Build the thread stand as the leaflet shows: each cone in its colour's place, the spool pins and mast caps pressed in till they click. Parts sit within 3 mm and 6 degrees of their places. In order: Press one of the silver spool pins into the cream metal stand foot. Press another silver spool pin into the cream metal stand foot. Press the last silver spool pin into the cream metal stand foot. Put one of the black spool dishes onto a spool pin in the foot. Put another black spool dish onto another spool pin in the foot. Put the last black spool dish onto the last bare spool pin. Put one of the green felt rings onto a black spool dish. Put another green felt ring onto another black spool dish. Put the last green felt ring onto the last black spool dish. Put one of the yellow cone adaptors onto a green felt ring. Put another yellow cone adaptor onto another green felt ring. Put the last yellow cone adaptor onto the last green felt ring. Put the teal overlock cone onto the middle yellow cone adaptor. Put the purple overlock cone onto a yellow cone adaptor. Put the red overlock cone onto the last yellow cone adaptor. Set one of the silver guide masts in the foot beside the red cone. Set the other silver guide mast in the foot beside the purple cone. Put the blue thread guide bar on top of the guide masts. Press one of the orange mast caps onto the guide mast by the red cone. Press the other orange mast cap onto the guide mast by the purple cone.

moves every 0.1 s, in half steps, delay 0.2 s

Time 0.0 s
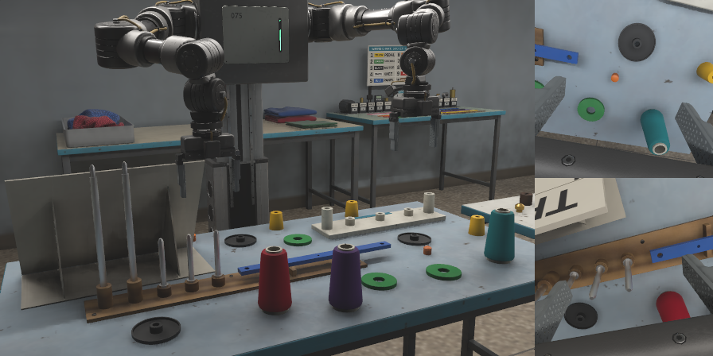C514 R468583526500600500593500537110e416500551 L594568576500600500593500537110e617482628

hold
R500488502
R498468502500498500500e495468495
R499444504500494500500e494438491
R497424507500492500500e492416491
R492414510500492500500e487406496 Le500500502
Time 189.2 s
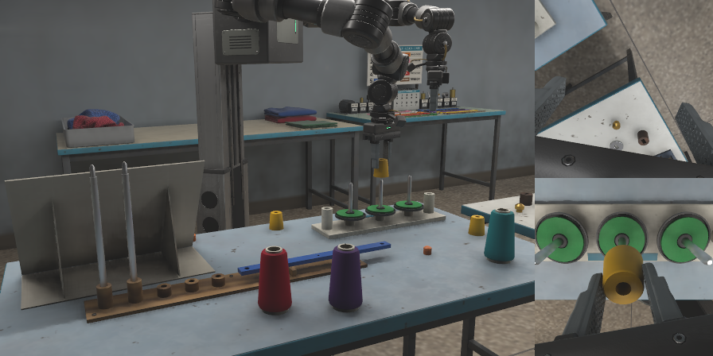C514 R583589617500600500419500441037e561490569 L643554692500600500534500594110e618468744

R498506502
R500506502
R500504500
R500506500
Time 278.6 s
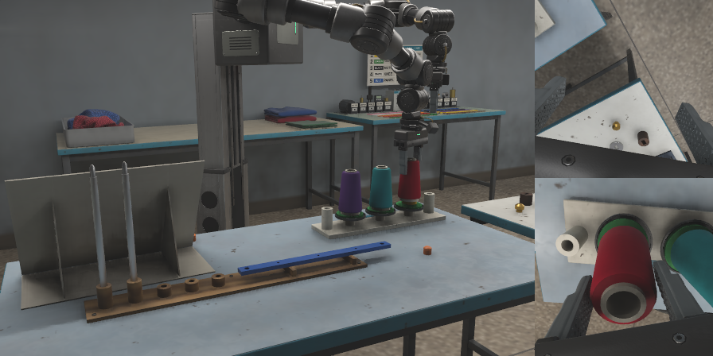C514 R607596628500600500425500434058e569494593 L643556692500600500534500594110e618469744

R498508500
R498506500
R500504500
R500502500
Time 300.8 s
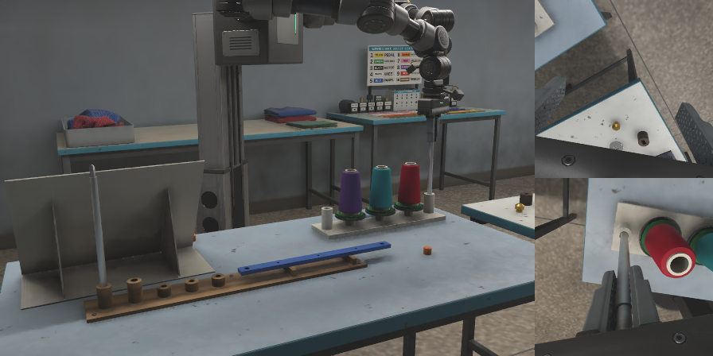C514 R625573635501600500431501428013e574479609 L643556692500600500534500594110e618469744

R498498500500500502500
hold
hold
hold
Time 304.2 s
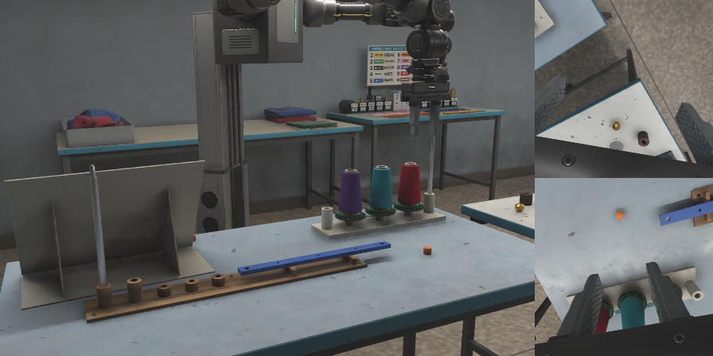C514 R592558560501600497406500465044e538465537 L643556692500600500534500594110e618470744

R405498445498510500500
R411496442498510500500
R411496442498510500500
R409496445498508500500
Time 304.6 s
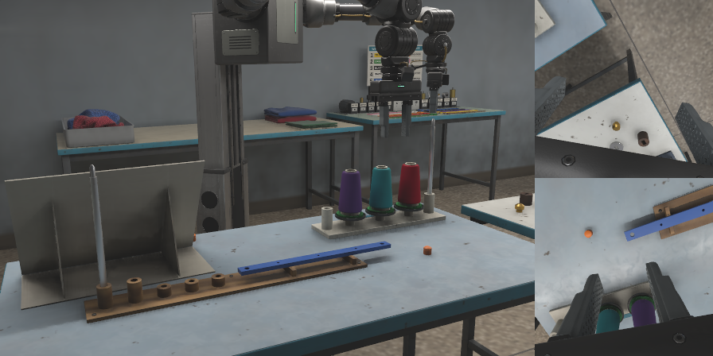C514 R571556548502600495404500472044e518464525 L643556692500600500534500594110e618469744

R406496447496508501500
R404496452496510501500
R405496454498510498500
R405496458498508498500
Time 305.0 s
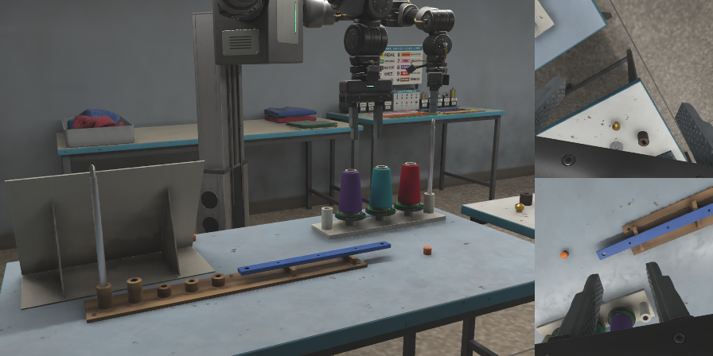C514 R551556536501600493402500479044e496464518 L643556692500600500534500594110e618469744

R402496460498508500500
R400496461498506500500
R399498459496506501500
R399498457496506501500
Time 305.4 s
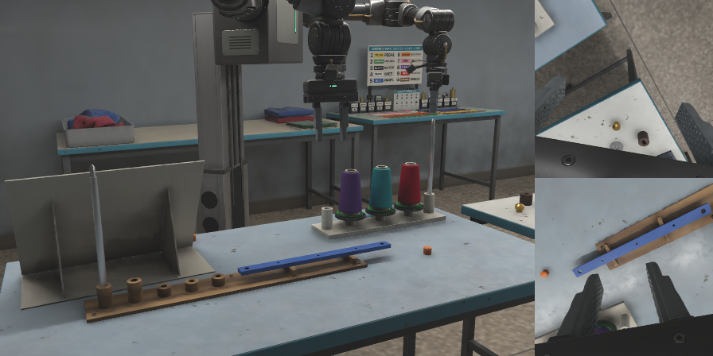C514 R530555526502600491401500485044e472467517 L643556692500600500534500594110e618469744

R401494458498506500500
R406494459498506500500
R408498461496506501500
R404502464496506501500e411504538
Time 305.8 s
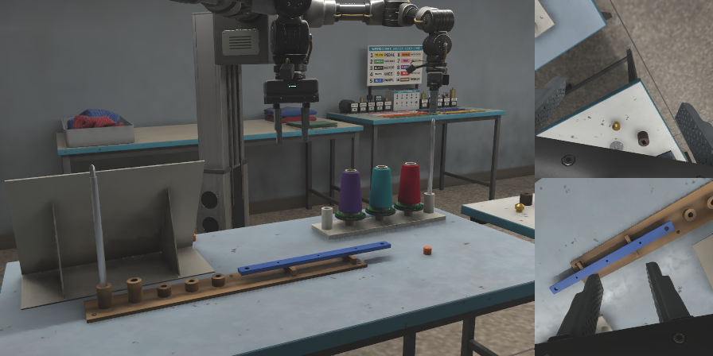C514 R509554517502599489401501490044e448470523 L643556692500600500534500594110e618469744

R401500466498506500500e414488541
R397498467498506500500e420468544 Le502500500
R399494467496506501500e431454544 Le502500500
R401494468496504501500e439458545
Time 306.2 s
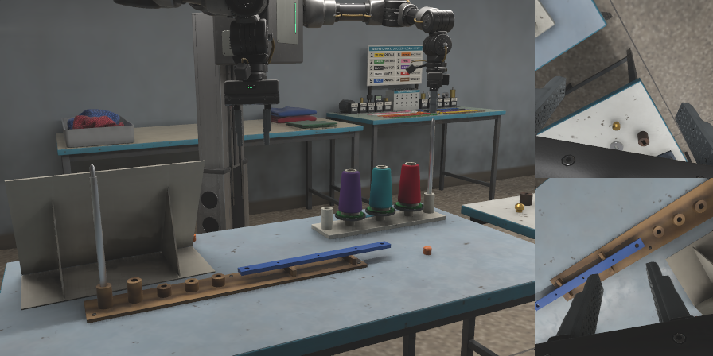C514 R485554508501599487400500494044e429467532 L643556692500600500534500594110e618469744

R402498472496504501500e439474549
R396498471496506501500e438484553
R389496470498506500500e442488555
R389496470498506498500e454490549
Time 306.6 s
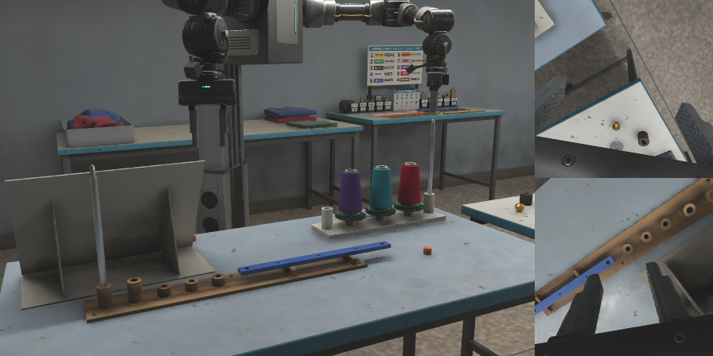C514 R463553502500599485400499498044e416461542 L643556692500600500534500594110e618469744

R390500472496506501500e459494546
R393498470496506501500e468492538
R397496467498506500500e477494528
R399496465496506501500e483496521
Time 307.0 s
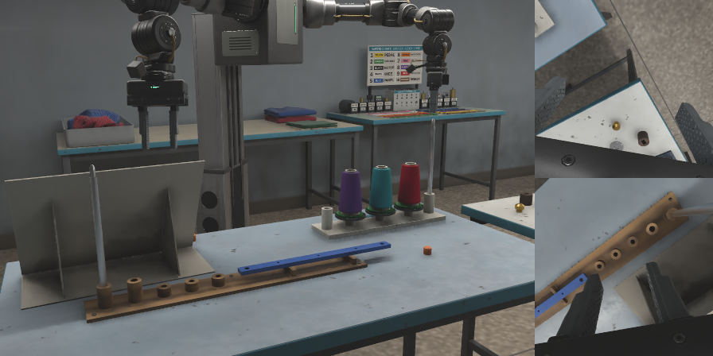C514 R439553495499599483400500502044e407459552 L642556692500600500534500594110e618469744

R399502467496506501500e490500514
R421512475e493510507
R455526487498502500500e498516500
R483526497
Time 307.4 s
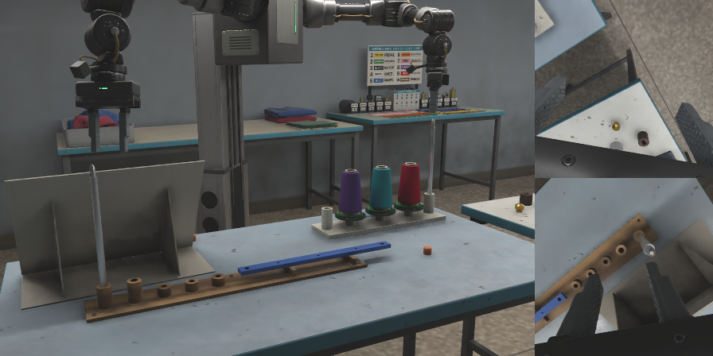C514 R420553489499598481400500506044e404459555 L643556692500600500534500594110e618469744

hold
R502500502
hold
hold
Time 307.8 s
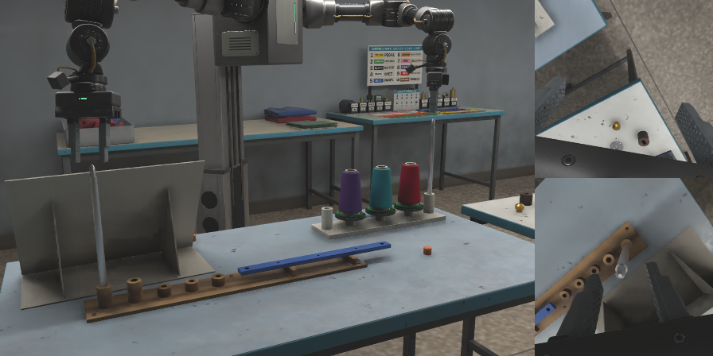C514 R416557488499598481400500506044e404461555 L643556692500600500534500594110e618469744

hold
hold
hold
R502508498
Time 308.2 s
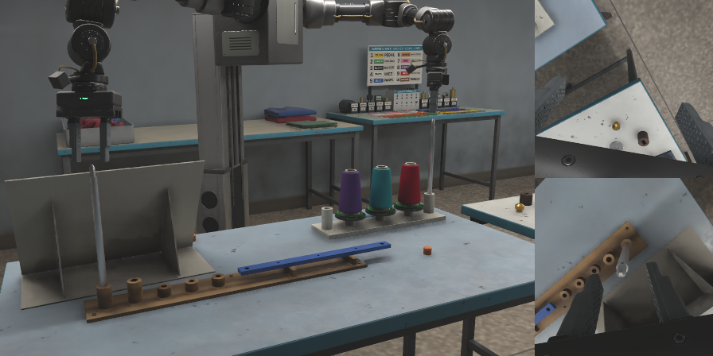C514 R416557488499598481400500507044e404461555 L643556692500600500534500594110e618469744

R502518498
R504532499
R504542499
R502546498
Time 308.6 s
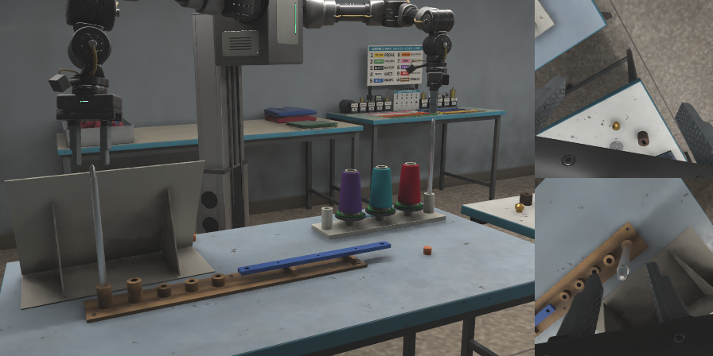C514 R416559488499598481400500507044e405463554 L643556692500600500534500594110e618469744

R500544500
R502544502
R501542504
R500534502e504528497
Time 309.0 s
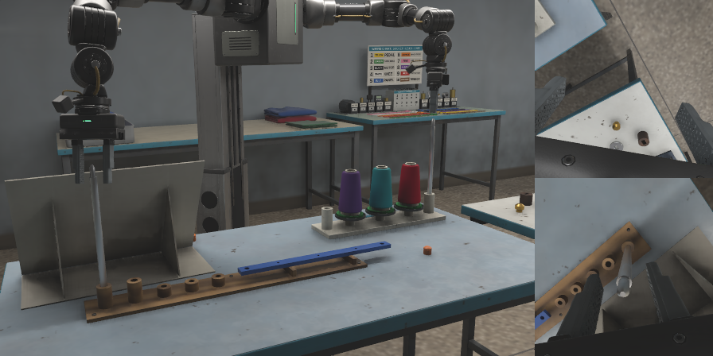C514 R417569487499598481400500507044e407469552 L643556692500600500534500594110e618469744

R500524500
R500514500
hold
hold
